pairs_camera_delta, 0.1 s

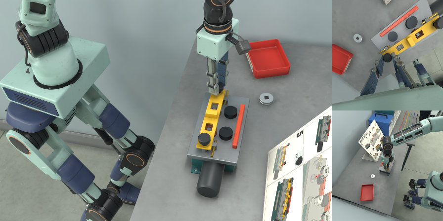R 137 -73 1029, 10 66 74, -58 64 -50, 28. Camera 862, -10 -66 -74

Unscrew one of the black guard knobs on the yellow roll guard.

position x=-1 y=-4 z=-2 rotation rx=-2.6 ry=-17.6 rz=-19.7 grip=-28
